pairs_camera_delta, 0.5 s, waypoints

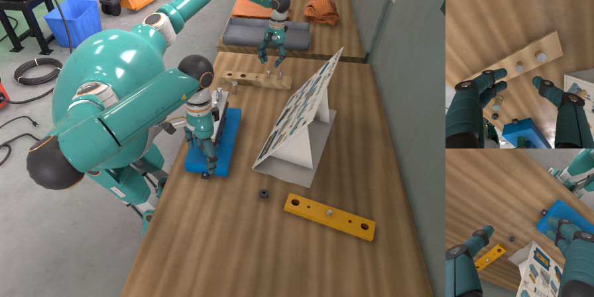R -50 17 786, 2 70 71, -43 -63 64, 86, tips 0 -52 145, 12 51 147, -12 51 147. L 197 -359 1297, -5 71 70, 75 49 -45, 41, tips 0 29 145, 12 -28 147, -12 -29 147. Base. Camera 784, -1 -70 -71

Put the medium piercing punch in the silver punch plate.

R: position x=+0 y=+0 z=+0 grip=+1 thumb thumb_x=+0 thumb_y=+0 thumb_z=+0 index index_x=+0 index_y=+0 index_z=+0 middle middle_x=+0 middle_y=+0 middle_z=+0 | L: position x=+2 y=+3 z=+7 rotation rx=+0.0 ry=+0.5 rz=-0.2 grip=-7 thumb thumb_x=+0 thumb_y=-5 thumb_z=+0 index index_x=+0 index_y=+5 index_z=+0 middle middle_x=+0 middle_y=+5 middle_z=+0 | base forward=+0 left=+0 turn_left=+0.0
